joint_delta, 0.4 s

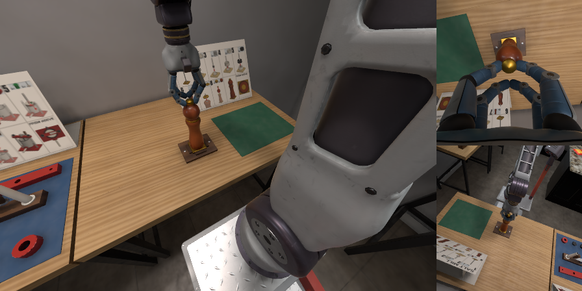R joints -5 3 114 0 63 -78, 713 37 232, 0 0 -100, 12 99 0, 19, tips 19 -17 147, 18 18 146, -18 6 143, -18 -5 143. Torso joints 355. Camera 299 153 483, 57 -31 -76, -48 -88 0

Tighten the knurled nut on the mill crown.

R509498504503497673485t500516494i500479491m500493496r500508496
